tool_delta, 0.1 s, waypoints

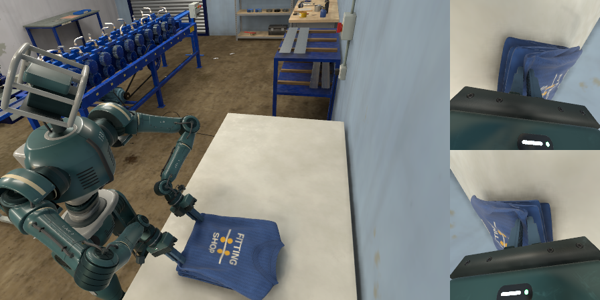R -228 941 635, 63 76 -18, -73 65 22, 11. L -173 942 828, 63 76 -17, 73 -65 -21, 9. Base. Camera 1817, -4 58 81, 100 7 0

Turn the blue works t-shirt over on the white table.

R500497501499500500514 L500504500501500500516 B500500500
